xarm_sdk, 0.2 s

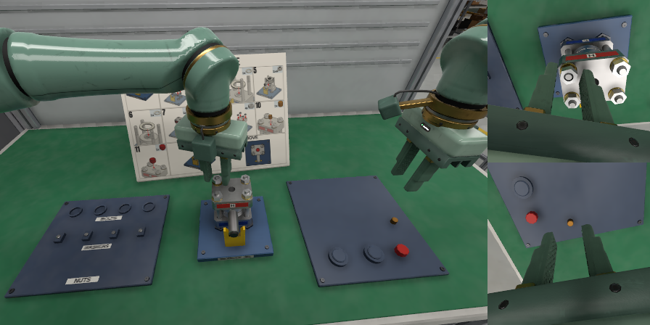R 469 -295 142, 0 0 -100, 100 8 0, 30. L 495 52 118, 0 0 -100, -26 -96 0, 26. Base. Camera 184 0 431, 75 0 -67, 0 -100 0
right.set_servo_cartesian([468.8, -295.1, 141.7, -179.9, 0.0, 94.6])
right.set_gripper_position(231)
left.set_servo_cartesian([494.7, 51.6, 117.5, -179.9, -0.2, -15.3])
left.set_gripper_position(205)
base.move(0.0, 0.0, 0.0)

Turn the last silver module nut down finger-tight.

right.set_servo_cartesian([468.7, -295.0, 141.7, -179.9, -0.1, 94.7])
left.set_servo_cartesian([495.3, 51.4, 118.0, -179.9, -0.2, -15.3])
left.set_gripper_position(166)
base.move(-0.1, 0.0, 0.0)
